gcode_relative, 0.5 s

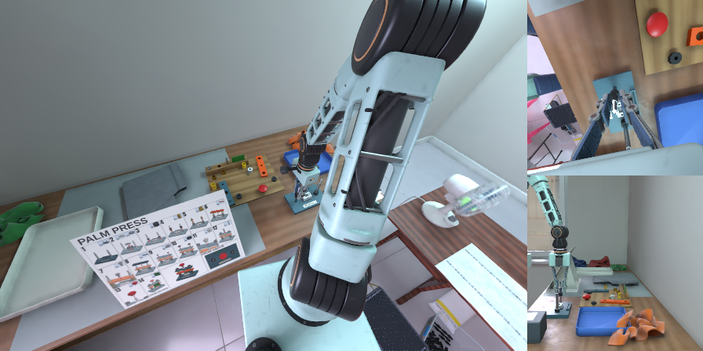R 378 -120 91, 0 0 -100, 98 19 0, 20. Base. Camera -5 119 736, 62 -13 -78, -21 -98 0

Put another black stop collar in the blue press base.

G91 G1 X0.4 Y0.1 Z-12.0 A0.0 B0.0 C0.0 S0.0
